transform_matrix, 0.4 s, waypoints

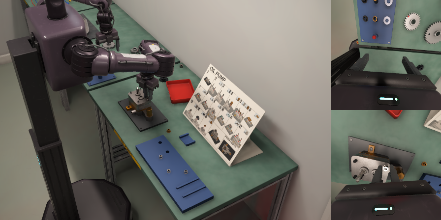R 421 -20 85, 0 0 -100, 34 -94 0, 21. L 371 355 171, 0 0 -100, 100 1 0, 98. Base. Camera -247 -1406 1256, 37 68 -63, 87 -49 0
right matrix: 0.941 0.339 -0.003 0.421 0.339 -0.941 -0.003 -0.020 -0.004 0.002 -1.000 0.085; gripper: 0.021
left matrix: -0.009 1.000 0.002 0.371 1.000 0.009 -0.001 0.355 -0.001 0.002 -1.000 0.171; gripper: 0.098
base: 0.000 0.000 0.000

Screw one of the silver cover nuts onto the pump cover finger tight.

right matrix: 0.285 0.959 -0.001 0.422 0.959 -0.285 -0.006 -0.019 -0.006 0.001 -1.000 0.086
left matrix: -0.009 1.000 0.003 0.371 1.000 0.009 0.001 0.355 0.001 0.003 -1.000 0.171
